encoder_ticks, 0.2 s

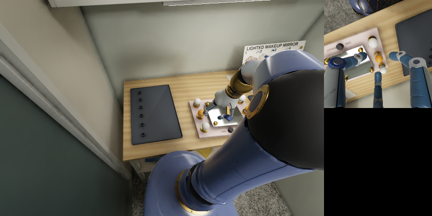R joints 20 -4 -16 128 11 55 -82, 336 -146 192, 13 13 -98, 75 63 18, 55, tips 0 -36 147, 31 18 146, -31 18 146. Torso joints 531. Base. Camera 13 140 706, 59 -9 -80, -15 -99 0
2274,2000,1871,3503,2177,2672,1113,55,0,-36,147,31,18,146,-31,18,146,531,0,0,2048

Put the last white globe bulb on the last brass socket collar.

done
